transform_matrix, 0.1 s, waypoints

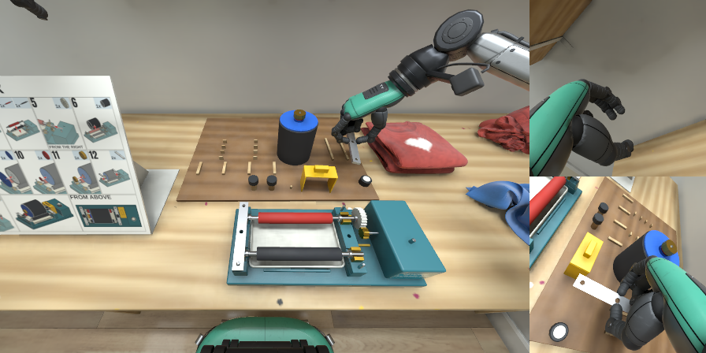R 537 -209 101, -3 -9 -100, 16 98 -9, 4, tips 18 34 106, 18 61 108, 7 45 64, -10 42 57, -22 41 52. L 574 335 352, 48 9 -87, -86 -15 -49, 38, tips 15 -20 125, 24 -73 125, 6 -73 125, -10 -40 66, -21 -39 59. Base. Head 0 34. Camera 200 0 374, 65 0 -76, 0 -100 0
right matrix: -0.986 0.164 -0.031 0.537 0.166 0.982 -0.091 -0.209 0.015 -0.094 -0.995 0.101; gripper: 0.004; thumb: 0.018 0.034 0.106; index: 0.018 0.061 0.108; middle: 0.007 0.045 0.064; ring: -0.010 0.042 0.057; little: -0.022 0.041 0.052
left matrix: 0.178 -0.858 0.482 0.574 -0.984 -0.152 0.094 0.335 -0.008 -0.491 -0.871 0.352; gripper: 0.038; thumb: 0.015 -0.020 0.125; index: 0.024 -0.073 0.125; middle: 0.006 -0.073 0.125; ring: -0.010 -0.040 0.066; little: -0.021 -0.039 0.059
base: 0.000 0.000 0.000
head: 0.001 0.600

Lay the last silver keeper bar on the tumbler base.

right matrix: -0.995 0.091 -0.043 0.533 0.095 0.991 -0.098 -0.207 0.034 -0.102 -0.994 0.101; gripper: 0.000; thumb: 0.018 0.037 0.104; index: 0.018 0.059 0.107; middle: 0.007 0.044 0.064; ring: -0.010 0.041 0.057; little: -0.021 0.040 0.053
left matrix: 0.174 -0.859 0.482 0.574 -0.985 -0.149 0.089 0.335 -0.005 -0.491 -0.871 0.352; gripper: 0.039; middle: 0.006 -0.074 0.125
